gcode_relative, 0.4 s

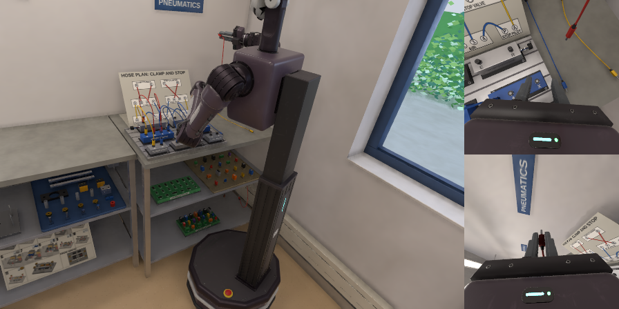R 509 -341 1354, 97 24 0, 7 -30 -95, 13. L 426 -178 969, 37 -43 -82, -76 -65 0, 40. Base. Camera -458 1032 1612, 43 -75 -51, -82 -56 14

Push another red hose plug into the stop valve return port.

T1 G91 G1 X0.0 Y0.0 Z0.0 A0.0 B0.0 C0.0 S0.0
